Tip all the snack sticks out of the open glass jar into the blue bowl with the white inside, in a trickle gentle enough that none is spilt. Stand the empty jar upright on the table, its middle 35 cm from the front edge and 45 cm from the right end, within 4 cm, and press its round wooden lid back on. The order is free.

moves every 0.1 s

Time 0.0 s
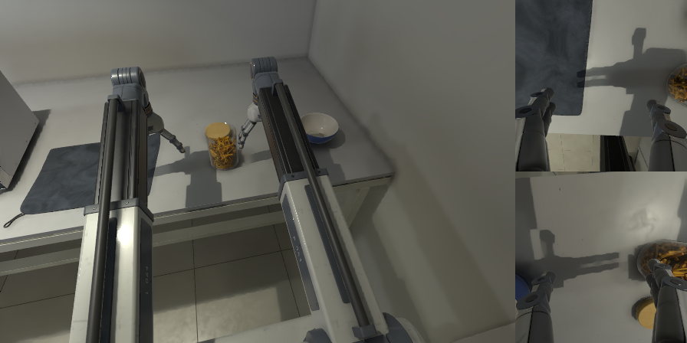C547 R506642417500600500402500480126t500425646i512574647m488574647e511586393 L423641400500600500598500520126t500575645i512426647m488426647e428584376

R500499499 L500499499
R501499498501499500500
R502498497503497501500
R503498497505495501500
R504498496507494502500
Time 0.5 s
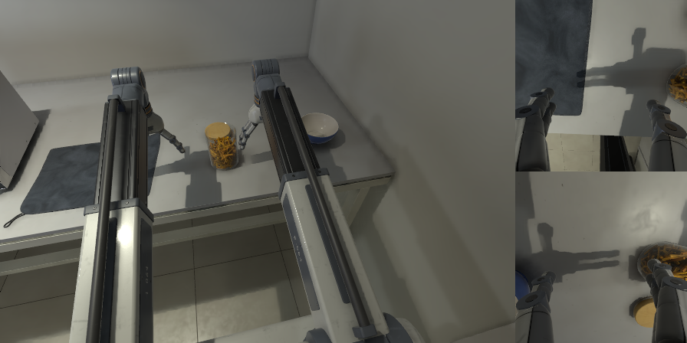C547 R507642416499600505403500475126t500425646i512574647m488574647e512586390 L423641400500600500598500520126t500575645i512426647m488426647e428584376

R504498496508494502500
R503498496508493503500
R503499496509492503500
R504499495509491503500
R504499493510491504500
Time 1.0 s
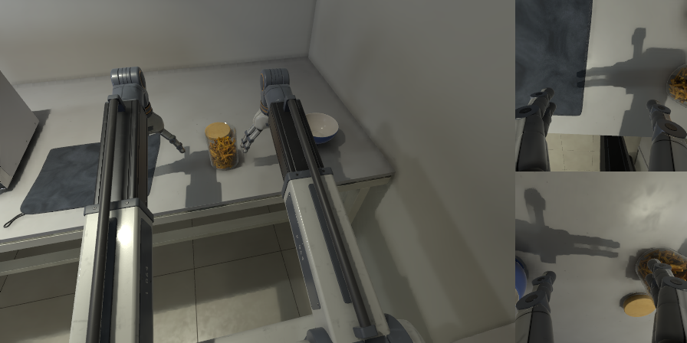C547 R509642415492598520408500461126t500425646i512574647m488574647e517587379 L423641400500600500598500520126t500575645i512426647m488426647e428584376

R503499493511491505500
R503500493511490506500
R503499493511490506500
R501500493512490507500
R498500492512490508500
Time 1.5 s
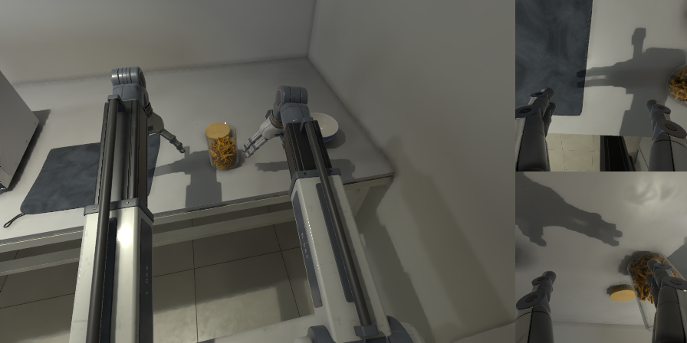C547 R509643412475590537417500445126t500425646i512574647m488574647e526592366 L423641400500600500598500520126t500575645i512426647m488426647e428585376

R495501491512490509500
R491501490512490509500
R489501489512490510500
R487501488511490510500
R486502489510491510500
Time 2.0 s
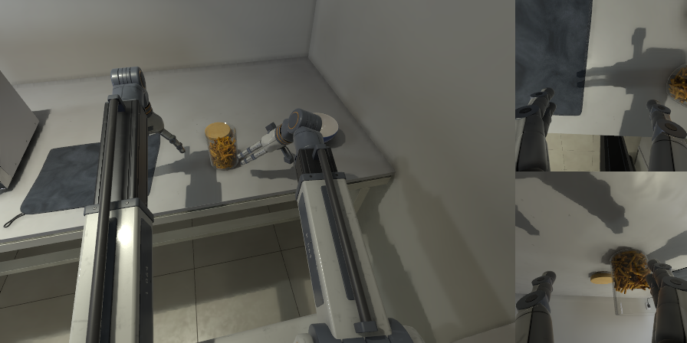C547 R503644407453574548428500430126t500425646i512574647m488574647e532600354 L423641400500600500598500520126t500575645i512426647m488426647e428585376

R486502491510493510500
R488502493509494509500
R489501494508495508500
R489502495506495508500
R488502495506496508500
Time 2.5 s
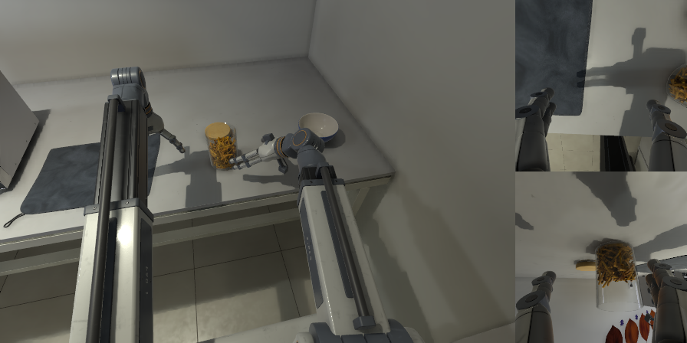C547 R496645405438558552436500423126t500425646i512574647m488574647e535609348 L423641400500600500598500520126t500575645i512426647m488426647e428585376

R488501495505496507500
R489501495505497506500
R490501496504497505500
R491501496504498505500
R492500497503498504500
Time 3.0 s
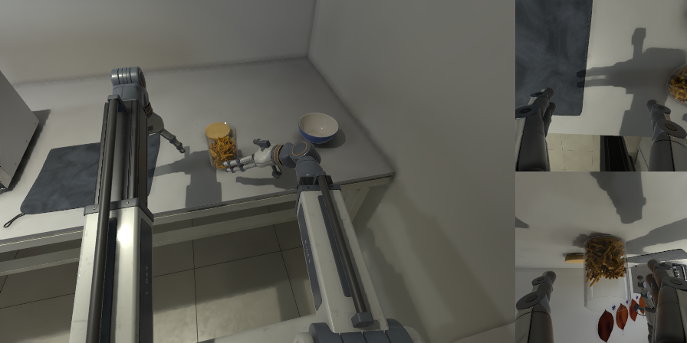C547 R490646403430547553440500420126t500425646i512574647m488574647e534615346 L423641400500600500598500520126t500575645i512426647m488426647e428585376

R493500497503499504500
R494500498502499503500
R494500498502499502500
R496499498
hold
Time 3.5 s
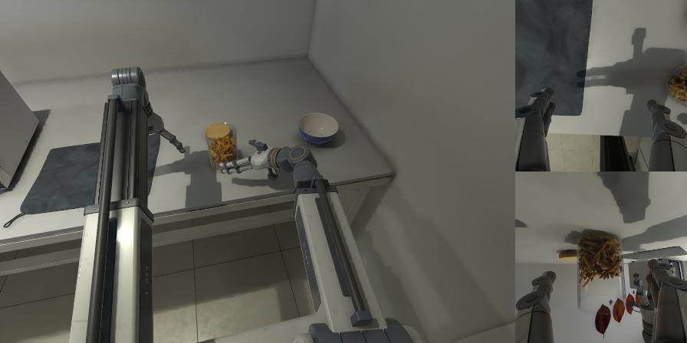C547 R487646403427543554441500419126t500425646i512574647m488574647e533618345 L423641400500600500598500520126t500575645i512426647m488426647e428584376

R500499499500500501500
hold
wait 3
R500498499
R500497498
hold
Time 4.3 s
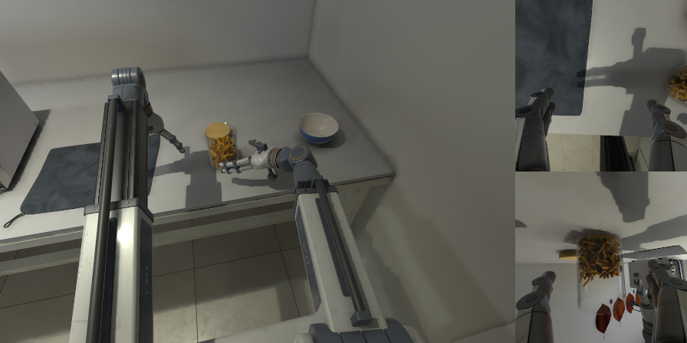C547 R487646403427542554441500419126t500425646i512574647m488574647e533618345 L423641400500600500598500520126t500575645i512426647m488426647e428584376

hold
hold
R498499500
R495499502
R492499504
R490499506
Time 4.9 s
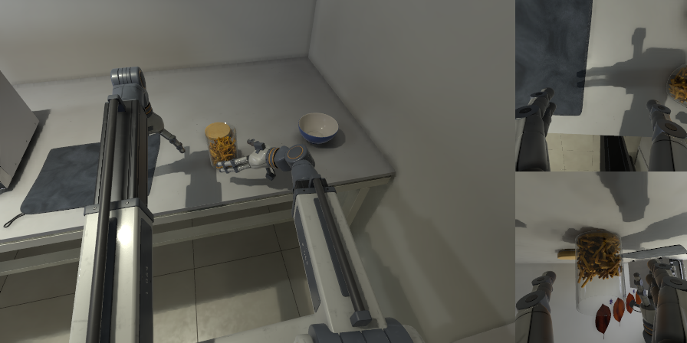C547 R485646404427542553441500419126t500425646i512574647m488574647e531618346 L423641400500600500598500520126t500575645i512426647m488426647e428585376

R489499507
R489499508
R488499508
R487500507t500501500
R488500507t500505502i500497501m500497501
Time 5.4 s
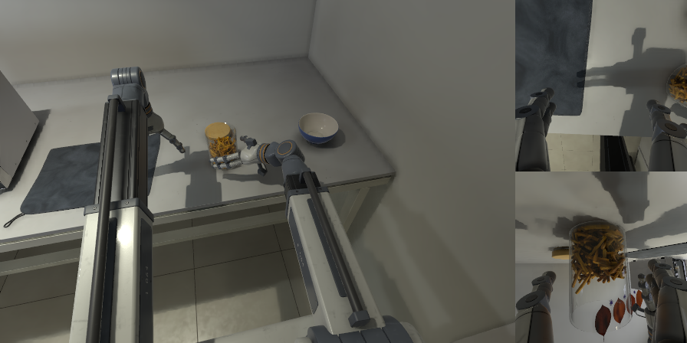C547 R478646408427542553441500419126t500425646i512574647m488574647e526619351 L423641400500600500598500520126t500575645i512426647m488426647e428585376

R489499507t500503500i500497500m500497500
R490499506t500508502i500494502m500494502
R491499505t500501499i500498499m500498499
R493500504t500503501i500498501m500498501
R494500503t500512503i500490502m500490502
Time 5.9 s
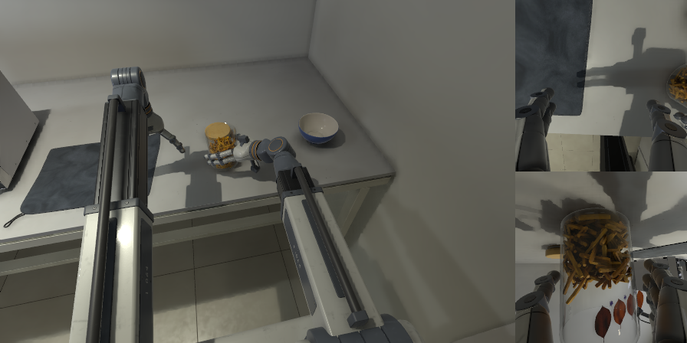C547 R473647412427542553441500419121t500431647i512569647m488569647e522619355 L423641400500600500598500520126t500575645i512426647m488426647e428585376

Rt500502500i500499500m500499500
R499498500t500510502i500492502m500492502
Rt500496498i500503499m500503499
Rt500506501i500495501m500495501
Rt500516501i500488501m500488501
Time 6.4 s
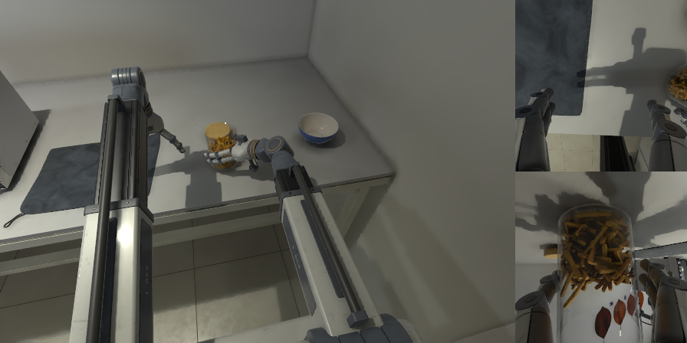C547 R472647413427542553441500419109t500437648i512564649m488564649e521619355 L423641400500600500598500520126t500575645i512426647m488426647e428584376

Rt500527501i500479502m500479502
Rt500524500
Rt500522498i500482500m500483500
Ri500481500
Rt500523497i500480499m500482499
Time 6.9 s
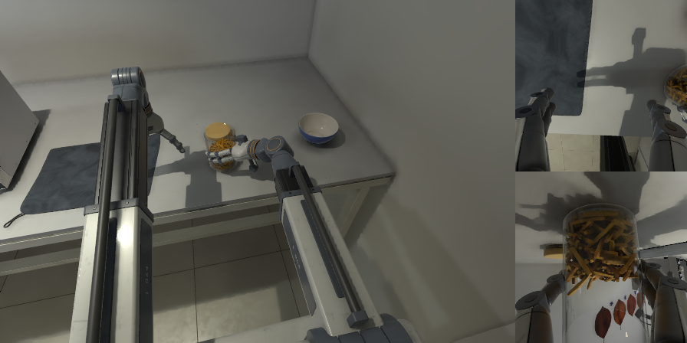C547 R472647413427542553441500419092t500447648i512556649m488555649e521619355 L423641400500600500598500520126t500575645i512426647m488426647e428584376

Rt500525497i500479499m500481499
Rt500526497i500478499m500480499
Rt500527497i500477499m500479499
hold
Rt500528497i500476499m500478499
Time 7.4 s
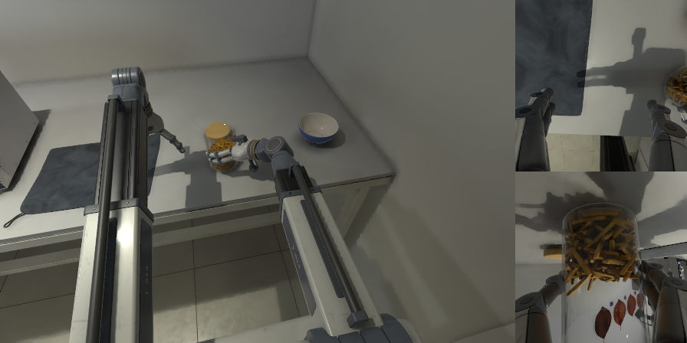C547 R472647413427542553441500419091t500447646i512556648m488554648e521619355 L423641400500600500598500520126t500575645i512426647m488426647e428584376

hold
hold
Rt500529497i500475499m500477499
hold
hold
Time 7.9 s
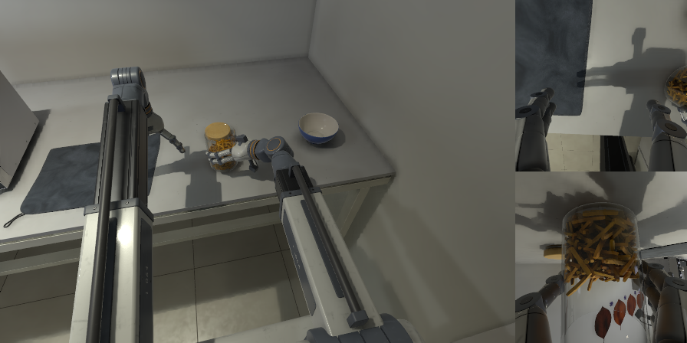C547 R472647413427542553441500419091t500447646i512556647m488554647e521619355 L423641400500600500598500520126t500575645i512426647m488426647e428584376

R501497498
hold
hold
hold
hold
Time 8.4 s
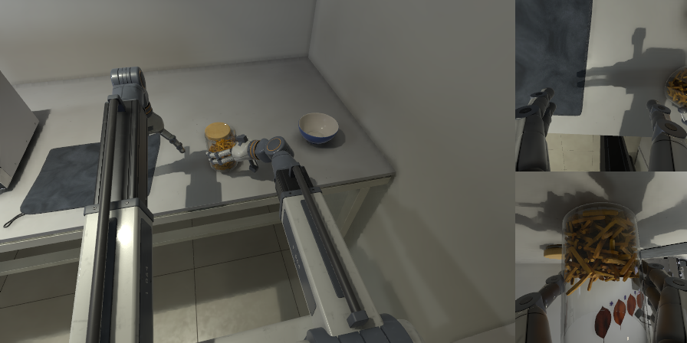C547 R472647412427542553441500419091t500447646i512556647m488554647e521619355 L423641400500600500598500520126t500575645i512426647m488426647e428584376

hold
R501495499
R501494499
R501492500
R501492500
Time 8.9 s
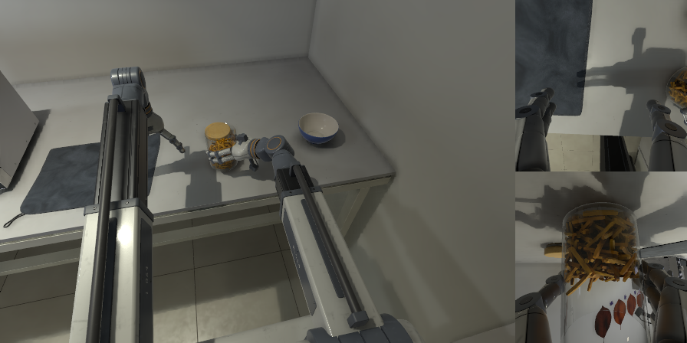C547 R472646413427542553441500419091t500447646i512556647m488554647e522618355 L423641400500600500598500520126t500575645i512426647m488426647e428584376

R501491500500501500500
R502489499
R503489499
R504490500500501500500
R505491500
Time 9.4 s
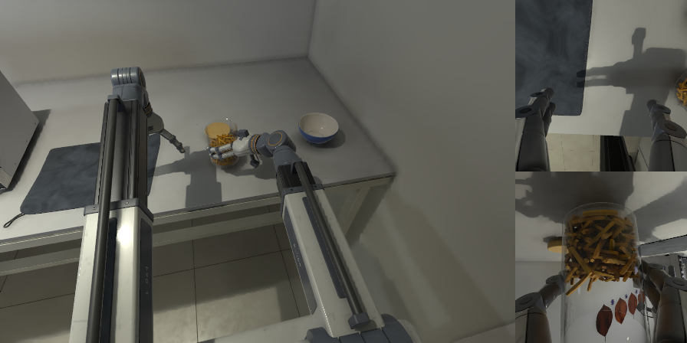C547 R474642413428542554440500420091t500447646i512556647m488554647e522615355 L423641400500600500598500520126t500575645i512426647m488426647e428584376

R505491500500501500500
R507491501500502500500
R509491502500503500500
R512491502499503501500
R515491503499503501500
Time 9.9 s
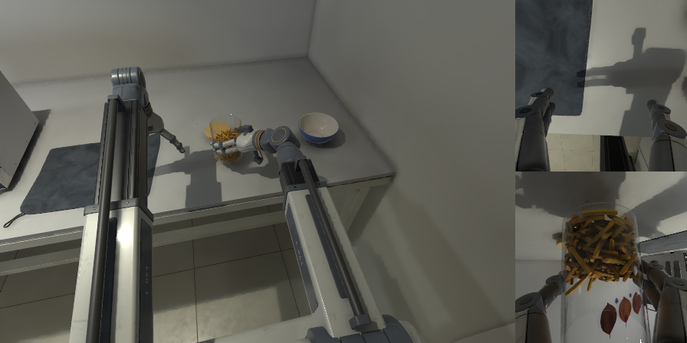C547 R478638415430542557437499423091t500447646i512556647m488554647e525612355 L423641400500600500598500520126t500575645i512426647m488426647e428584376

R517491504499504502500
R518491505498505502500
R519491506497506502500
R520491507497506502500
R522492506497506503500
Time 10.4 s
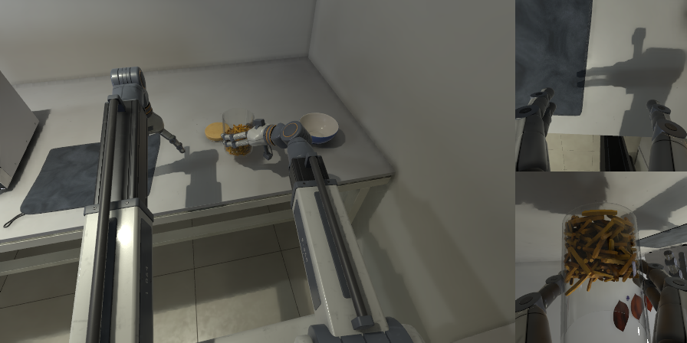C547 R488634418433543561430493429091t500447646i512556647m488554647e530609356 L423641400500600500598500520126t500575645i512426647m488426647e428584376

R524493506497506503500
R524494506497505503500
R523494506497505504500
R522494506497505504500
R521494505497505504500
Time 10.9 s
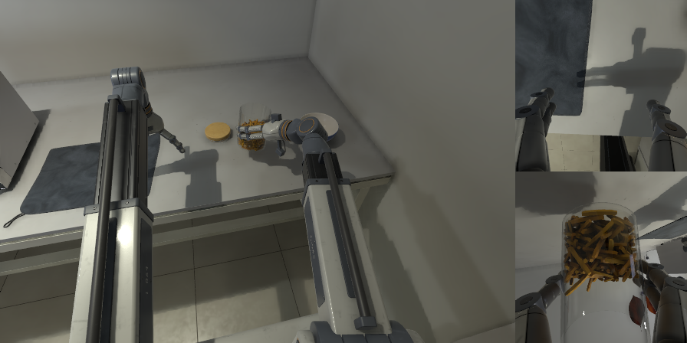C547 R500632422437542565424484437091t500447646i512556647m488554647e538608357 L423641400500600500598500520126t500575645i512426647m488426647e428584375

R520495505497505504500
R520495505497505505500
R520495505496504506500
R520496505495504506500
R519496505495504506500
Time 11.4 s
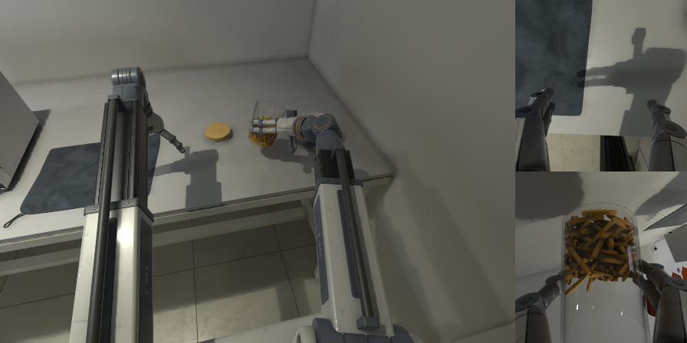C547 R511631426438541567421472445091t500447646i512556647m488554647e546607359 L423641400500600500598500520126t500575645i512426647m488426647e428584375

R519496504495504507500
R519496504495504508500
R518496504495503508500
R518497504495503508500
R517497504495503509500
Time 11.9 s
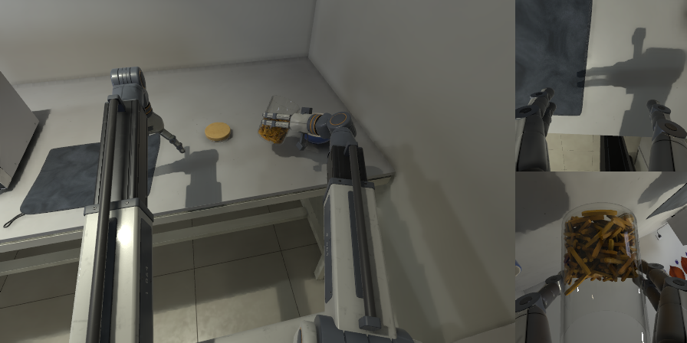C547 R521630429437538568423456453091t500447646i512556647m488554647e555608362 L423641400500600500598500520126t500575645i512426647m488426647e428584375

R516497504495503508500
R515497504495503508500
R515497503496502508500
R514497502496502508500
R513497502496502508500
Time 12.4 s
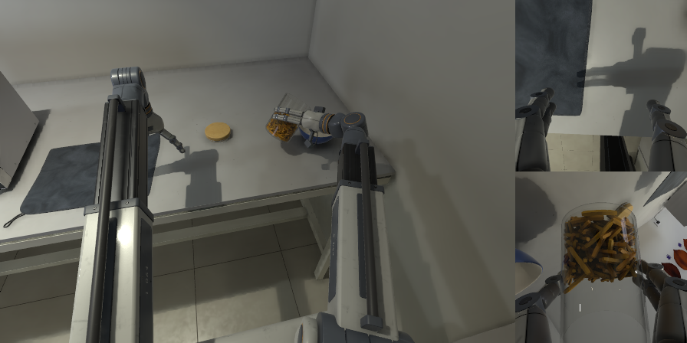C547 R528630431435535567428443460091t500447646i512556647m488553647e563610365 L423641400500600500598500520126t500575645i512426647m488426647e428584375

R512498502496502507500
R511498502496502506500
R511498502497502506500
R509498501498501505500
R507498500498501504500
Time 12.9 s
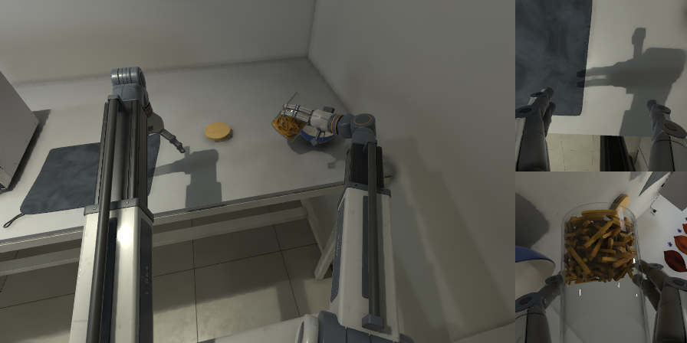C547 R534630433433531568435431467091t500447646i512555647m488553647e568611367 L423641400500600500598500520126t500575645i512426647m488426647e428584375

R504497500499501503500
hold
hold
hold
hold
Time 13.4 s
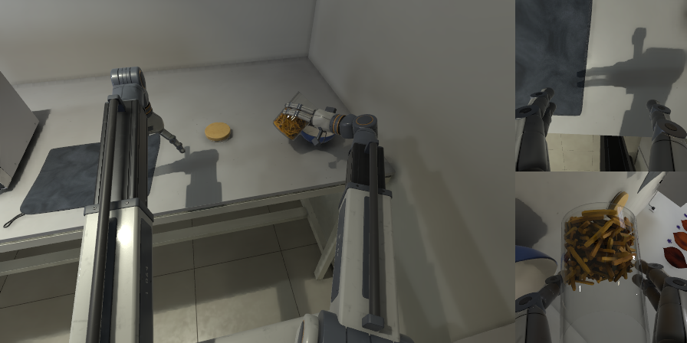C547 R535630433433530568437429468091t500447646i512555647m488553647e569612367 L423641400500600500598500520126t500575645i512426647m488426647e428584375

hold
hold
R500498498
hold
R499499498
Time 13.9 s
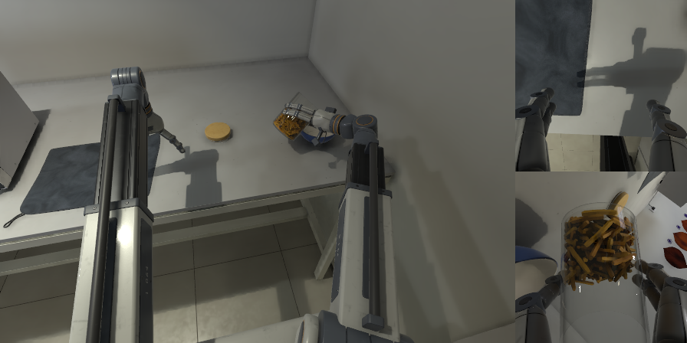C547 R535630433433530568437429468091t500447646i512555647m488553647e569612367 L423641400500600500598500520126t500575645i512426647m488426647e428584375

hold
hold
hold
R500497498498500502500
R500497499497500504500
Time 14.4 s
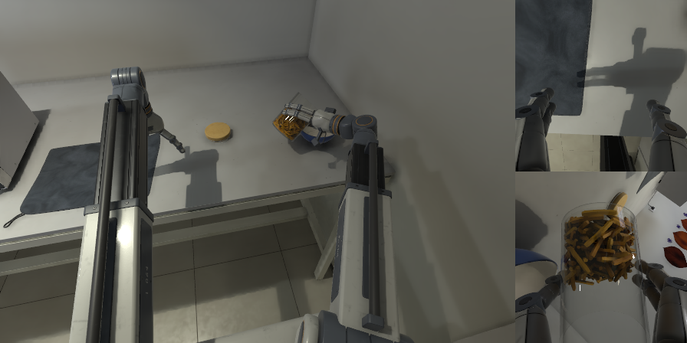C547 R535630433432530567438428469091t500447646i512555647m488553647e569612367 L423641400500600500598500520126t500575645i512426647m488426647e428584375

R500496499498500505500
R500496498498500505500
R500496498498500505500
R500496499497500505500
R500496499497500505500
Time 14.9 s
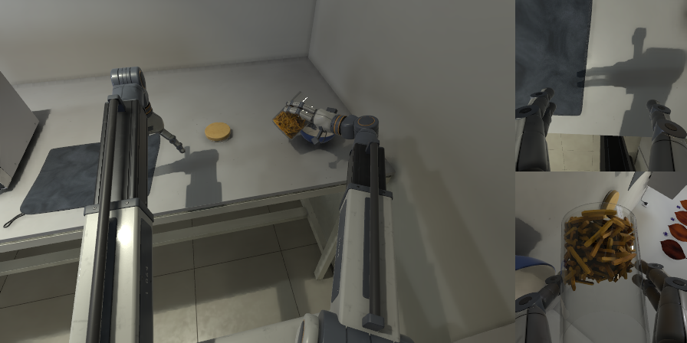C547 R535630433430526566445421473091t500447646i512555647m488553647e571613368 L423641400500600500598500520126t500575645i512426647m488426647e428584375

R499496499498500505500
R499497499498500505500
R500497499498500505500
R501496499498500505500
R500495499497500505500t500531496i500475499m500477499
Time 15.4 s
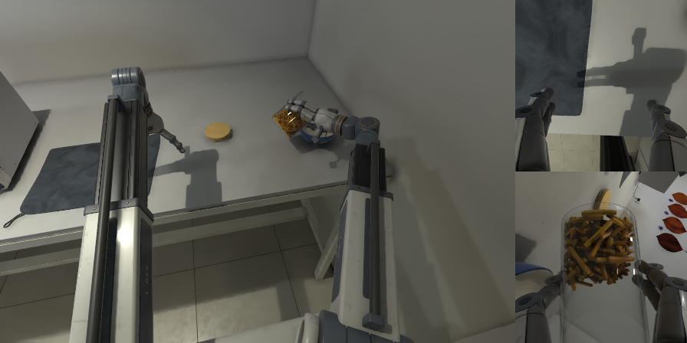C547 R535629433428522565452415476091t500446646i512555647m488553647e572614369 L423641400500600500598500520126t500575645i512426647m488426647e428584375

R500496499497500505500
R500496499498500504500
R501497499498500504500
R501496499498500505500
R501497499498500505500
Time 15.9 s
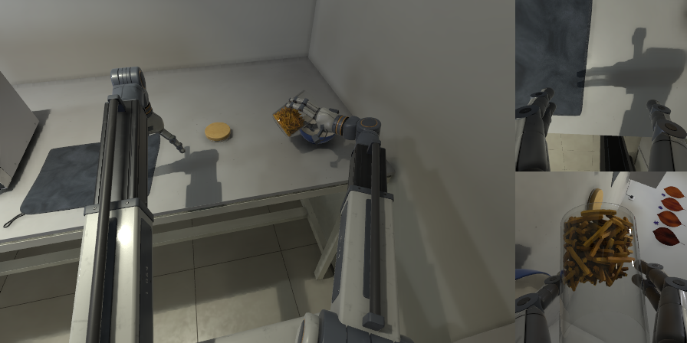C547 R535628434426519564460411480091t500446645i512555647m488553647e573615370 L423641400500600500598500520126t500575645i512426647m488426647e428584375

R501497499497500505500
R501497499497500505500
R501497499498500505500
R501497499498500505500
R501497499498500505500
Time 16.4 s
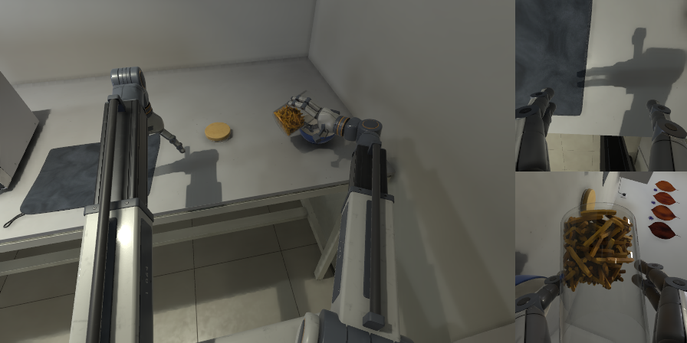C547 R536628434424515564468407484091t500446645i512555647m488553647e574617371 L423641400500600500598500520126t500575645i512426647m488426647e428584375

hold
R500497498499500501500
hold
hold
R500498499
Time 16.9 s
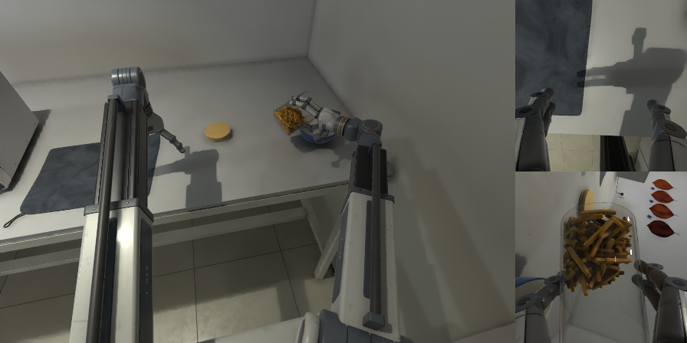C547 R536627434424515563469406485091t500446645i512555647m488553647e574617371 L423641400500600500598500520126t500575645i512426647m488426647e428584375

hold
hold
hold
hold
hold
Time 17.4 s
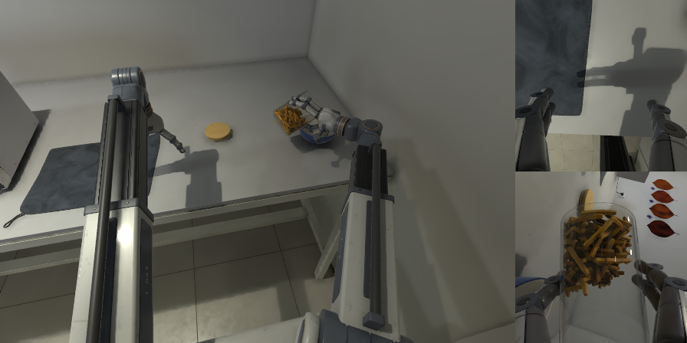C547 R536628434424515563469406485091t500446645i512555647m488553647e574617371 L423641400500600500598500520126t500575645i512426647m488426647e428584375

hold
hold
hold
hold
hold
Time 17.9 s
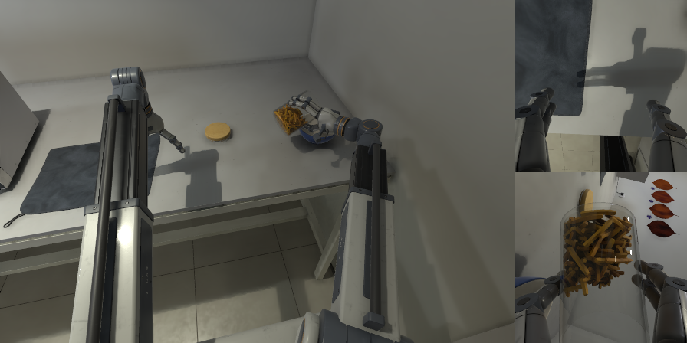C547 R536628434424515563469406485091t500446645i512555647m488553647e574617371 L423641400500600500598500520126t500575645i512426647m488426647e428584375

hold
hold
hold
hold
hold
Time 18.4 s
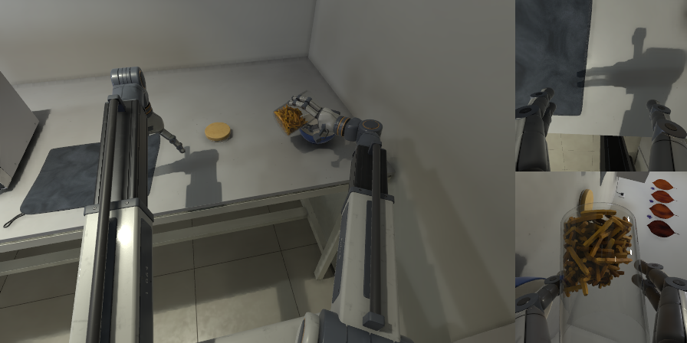C547 R536628434424515563469406485091t500446645i512555647m488553647e574617371 L423641400500600500598500520126t500575645i512426647m488426647e428584375

hold
hold
hold
hold
hold
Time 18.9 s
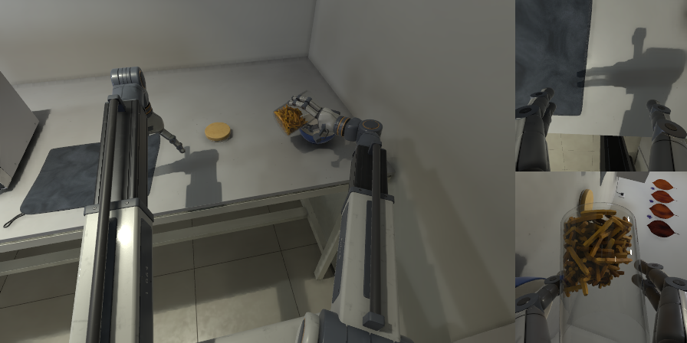C547 R536628434424515563469406485091t500446645i512555647m488553647e574617371 L423641400500600500598500520126t500575645i512426647m488426647e428584375

hold
hold
hold
hold
hold
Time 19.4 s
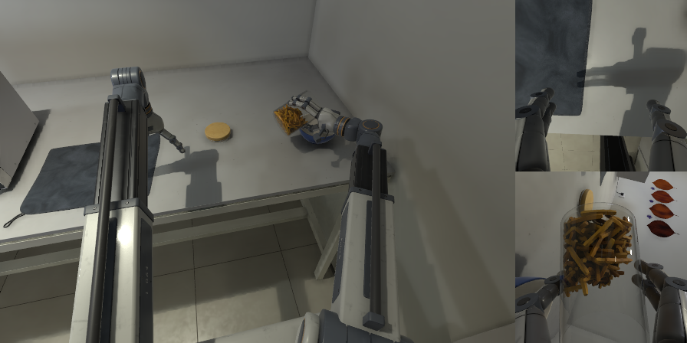C547 R536628434424515563469406485091t500446645i512555647m488553647e574617371 L423641400500600500598500520126t500575645i512426647m488426647e428584375

hold
hold
hold
hold
hold
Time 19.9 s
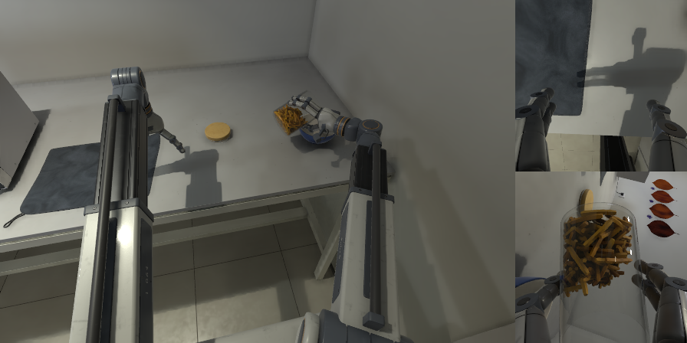C547 R536628434424515563469406485091t500446645i512555647m488553647e574617371 L423641400500600500598500520126t500575645i512426647m488426647e428584375

hold
hold
hold
hold
hold
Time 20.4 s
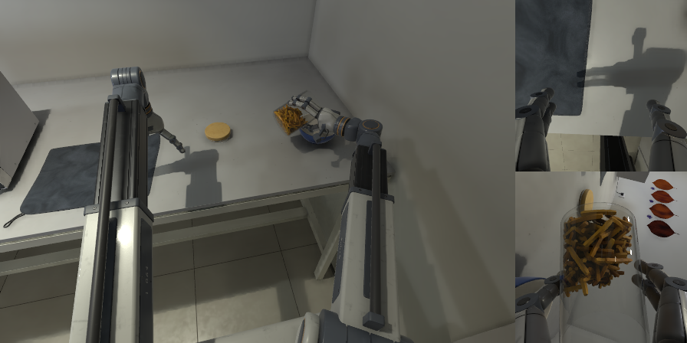C547 R536628434424515563469406485091t500446645i512555647m488553647e574617371 L423641400500600500598500520126t500575645i512426647m488426647e428584375

R500497499500500501500
R500497499499500503500
R501497499498500503500
R501497499498500503500
R501497499499500503500
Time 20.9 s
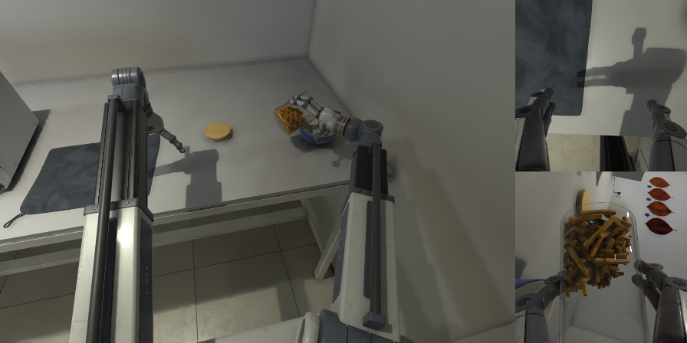C547 R536627434423513563473404487091t500446645i512555647m488553647e575618371 L423641400500600500598500520126t500575645i512426647m488426647e428584375

R500498499499500503500
R500498499499500503500
R500497499498500503500
R501497499498500503500
R501497499499500503500
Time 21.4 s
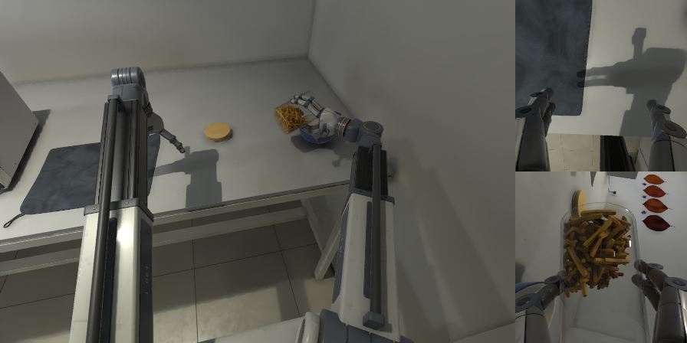C547 R537627434423510563478403490091t500446645i512555647m488552647e575619372 L423641400500600500598500520126t500575645i512426647m488426647e428584375

R501498499499500503500
R500498499498500503500
R500498499498500504500
R501497499
R501497499499500503500
